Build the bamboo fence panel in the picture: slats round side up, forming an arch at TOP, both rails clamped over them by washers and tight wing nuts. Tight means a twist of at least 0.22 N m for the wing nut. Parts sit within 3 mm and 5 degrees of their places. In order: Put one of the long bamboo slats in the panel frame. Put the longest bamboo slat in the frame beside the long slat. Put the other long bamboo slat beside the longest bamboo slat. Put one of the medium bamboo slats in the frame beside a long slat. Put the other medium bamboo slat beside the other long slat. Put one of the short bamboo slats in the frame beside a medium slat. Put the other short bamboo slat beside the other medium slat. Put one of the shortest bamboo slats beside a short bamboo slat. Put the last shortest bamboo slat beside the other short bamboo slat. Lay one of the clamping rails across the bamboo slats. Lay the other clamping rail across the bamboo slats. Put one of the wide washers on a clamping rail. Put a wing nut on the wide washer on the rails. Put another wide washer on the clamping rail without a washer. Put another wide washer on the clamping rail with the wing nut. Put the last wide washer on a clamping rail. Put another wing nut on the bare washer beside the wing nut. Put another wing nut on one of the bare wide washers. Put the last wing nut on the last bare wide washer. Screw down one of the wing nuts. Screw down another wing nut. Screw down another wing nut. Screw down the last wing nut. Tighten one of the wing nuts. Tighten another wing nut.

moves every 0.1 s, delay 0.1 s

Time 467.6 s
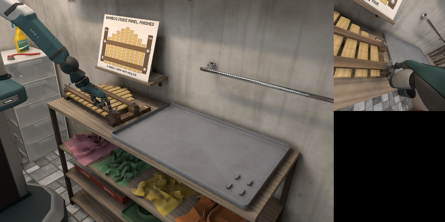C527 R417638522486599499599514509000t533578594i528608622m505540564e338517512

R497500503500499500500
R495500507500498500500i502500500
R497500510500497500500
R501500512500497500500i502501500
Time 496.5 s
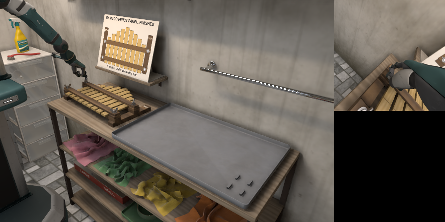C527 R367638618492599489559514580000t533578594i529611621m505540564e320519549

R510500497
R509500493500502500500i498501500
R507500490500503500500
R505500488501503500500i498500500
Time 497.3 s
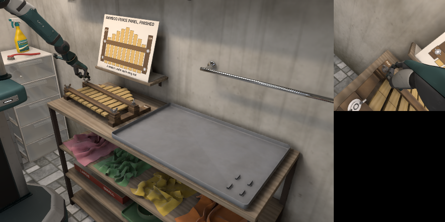C527 R371638614492599489562513577000t533578594i529614620m505540564e322518547

R493500491i499495502
R491500493
R490500497500499500500i500494502
R490500500500498500500i501495502
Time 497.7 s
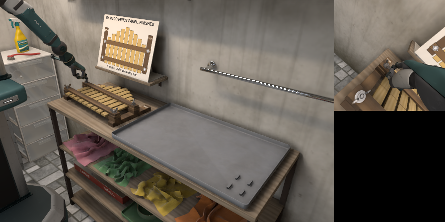C527 R369638609492599490563513576000t533578594i527612620m505540564e320517545

R490500504500497500500i501495502
R491500508500497500500i502497501
R492500511500497500500
R494500512i503499500
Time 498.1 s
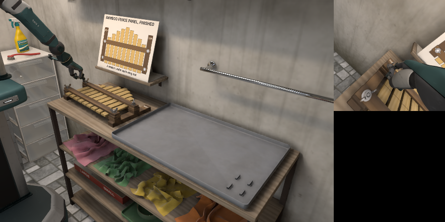C527 R365638610492599489561513578000t533578594i526607622m505540564e319516545

R496500513500498500500i504501500
R499500514500498500500
R502500513500498500500i503503499
R505500511
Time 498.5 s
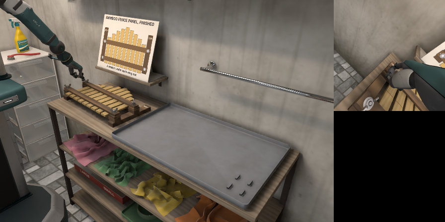C527 R364638615492599489559513580000t533578594i529605623m505540564e319517547

R507499509500500500500i502506498
R508499507i501505498
R509500503500501500500i500506498
R510500499500502500500i499505498
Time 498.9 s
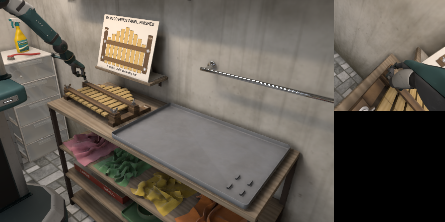C527 R367638619492599489558514580000t533578594i531606623m505540564e320519549

R510500496i499506498
R510500493500503500500
R508500490i498504498
R506500488500503500500i497503499
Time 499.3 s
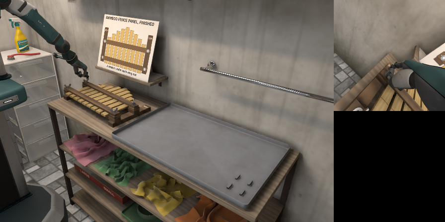C527 R370638618492599489560514579000t533578594i531611621m505540564e322520549

R503500487i496501500
R501500486500502500500
R498500486
R496500488500501500500i497497501
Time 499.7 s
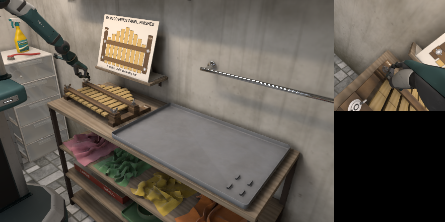C527 R371638614492599489562514577000t533578594i530615619m505540564e322519547

R493500490i498496502
R491500493i499495502
R490500496500499500500i500494502
R490500500500498500500i501493502
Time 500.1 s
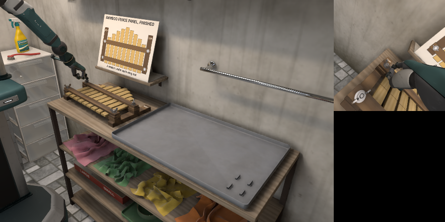C527 R369638609492599490563513576000t533578594i527615619m505540564e320517545

R490500504500498500500i501493502
R491500507500497500500i501494502
R492500510500497500500i502495502
R493500511500497500500
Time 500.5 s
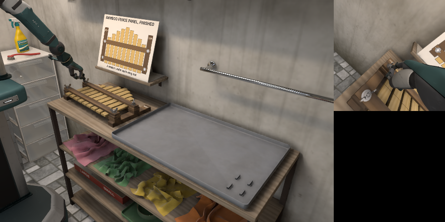C527 R366638610492599490562513578000t533578594i526609621m505540564e319516545

R495500513i503499501
R498500514500498500500i504500500
R501500514
R505500512i503502499
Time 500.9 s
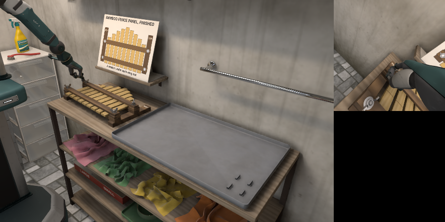C527 R364639615492599489559513580000t533578594i528603624m505540564e319517547

R507500509
R508500506i501504499
R509500502500501500500i500506498
R508500499500502500500i500507498
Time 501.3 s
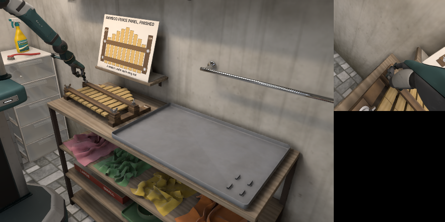C527 R366639618492599489558514580000t533578594i530602624m505540564e320519550

Ri499507498
R502499499i499508497
R500497500500500500500i498508497
R498493499i498508497
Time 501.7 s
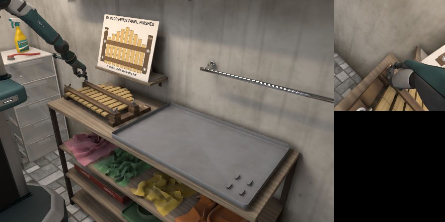C527 R368639618492599489559514579000t533578594i531607622m505540564e321520550

R498488499i497506498
R498483499
R499481499500500500500
R499482499i500496501
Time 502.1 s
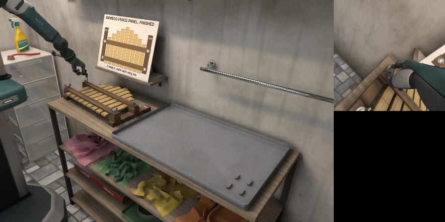C527 R367635618492599489559514579000t533578594i529614620m505540564e319518548

R500489499i501495502
hold
hold
hold
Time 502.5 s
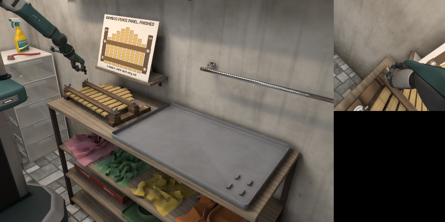C527 R367630618492599489559514579000t533578594i529611621m505540564e317516545

Rt500499501
Rt499488513i496499501m500500501
Rt496464528i492498502m501501504
Rt490438530i489496502m501501505
Rt486431519i490496502m501503508
